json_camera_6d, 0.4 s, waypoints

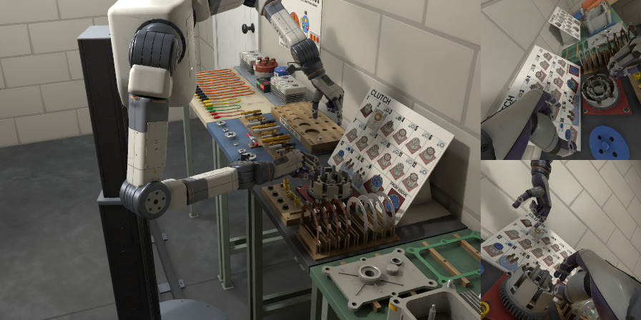R 215 38 1586, 79 44 43, 57 -79 -23, 10, tips 15 34 125, 24 59 125, 7 59 126, -10 40 66, -22 39 59. L 279 -134 1715, 3 89 46, -75 -29 59, 50, tips 15 -2 125, 15 -92 126, 7 -43 74, -10 -41 66, -22 -39 59. Base. Camera 1746, -2 -89 -46
{"right": {"position": [0.215, 0.038, 1.586], "rotation": [-0.242, -0.426, 0.872, 0.565, -0.792, -0.230], "gripper": 0.010, "thumb": [0.015, 0.034, 0.125], "index": [0.024, 0.059, 0.125], "middle": [0.007, 0.059, 0.126], "ring": [-0.010, 0.040, 0.066], "little": [-0.022, 0.039, 0.059]}, "left": {"position": [0.279, -0.134, 1.715], "rotation": [-0.655, 0.367, -0.660, -0.755, -0.286, 0.590], "gripper": 0.050, "thumb": [0.015, -0.002, 0.125], "index": [0.015, -0.092, 0.126], "middle": [0.007, -0.043, 0.074], "ring": [-0.010, -0.041, 0.066], "little": [-0.022, -0.039, 0.059]}, "base": [0.000, 0.000, 0.000]}

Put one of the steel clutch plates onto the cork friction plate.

{"right": {"position": [0.259, 0.046, 1.508], "rotation": [-0.288, -0.424, 0.858, 0.843, -0.537, 0.018], "gripper": 0.010, "thumb": [0.015, 0.034, 0.124], "index": [0.024, 0.059, 0.125], "middle": [0.007, 0.059, 0.125], "ring": [-0.010, 0.040, 0.066], "little": [-0.021, 0.039, 0.059]}, "left": {"position": [0.279, -0.134, 1.715], "rotation": [-0.655, 0.367, -0.661, -0.755, -0.286, 0.590], "gripper": 0.051, "thumb": [0.015, -0.002, 0.125], "index": [0.015, -0.092, 0.126], "middle": [0.007, -0.044, 0.073], "ring": [-0.010, -0.041, 0.066], "little": [-0.021, -0.039, 0.059]}, "base": [0.000, 0.000, 0.000]}
